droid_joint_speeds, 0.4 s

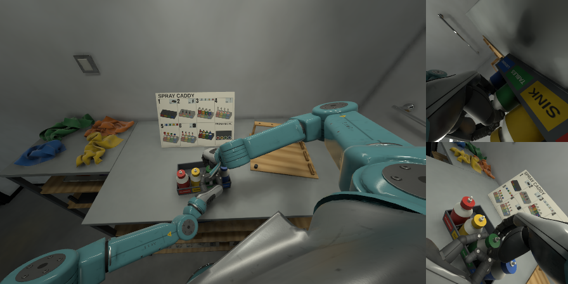R joints 70 60 -94 133 26 -76 87, 400 -218 128, 0 -1 -100, 100 -5 0, 31, tips 15 31 124, 23 78 125, 6 76 126. L joints 54 -1 -111 78 -67 -39 39, 404 -214 99, 91 -41 -7, 41 91 -2, 16, tips 8 -26 123, 14 -70 125, 7 -45 63. Torso joints 377. Base. Head -32 45. Camera 113 -43 616, 60 -38 -70, -54 -84 0

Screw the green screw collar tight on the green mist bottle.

[-0.06, -0.29, 0.08, -0.08, 0.07, -0.65, 0.66, 0.90, 0.005, 0.045, -0.017, -0.003, -0.025, -0.004, 0.000, -0.030, -0.009, 0.00, 0.00, 0.00, -0.01, -0.01, 0.00, 0.01, 0.99, 0.000, 0.000, 0.000, 0.000, 0.000, 0.000, 0.000, 0.000, 0.000, 0.001, 0.000, 0.000, 0.000, 0.00, 0.00]
